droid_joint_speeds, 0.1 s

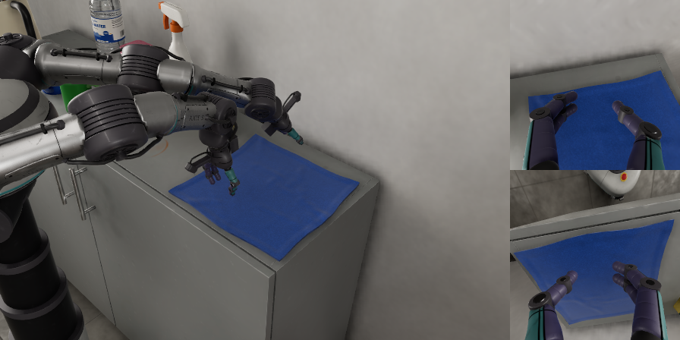R joints 108 -11 50 61 -50 -56 -75, 393 61 944, 8 12 -99, -65 76 4, 37, tips 0 -25 96, 8 24 97, -8 24 97. L joints 96 -18 -44 41 18 -37 129, 547 230 947, 48 43 -77, 54 -83 -14, 37, tips 0 25 96, 8 -24 97, -8 -24 97. Torso joints 357. Camera 398 -678 1536, 6 80 -60, 100 -6 2

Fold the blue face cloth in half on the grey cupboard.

[0.01, 0.01, -0.02, 0.01, 0.01, 0.01, -0.01, 0.55, 0.000, 0.000, 0.000, 0.000, 0.000, 0.000, 0.000, 0.000, 0.000, -0.03, 0.02, -0.01, -0.06, -0.02, -0.03, 0.02, 0.55, 0.000, 0.000, 0.000, 0.000, 0.000, 0.000, 0.000, 0.000, 0.000, -0.099]
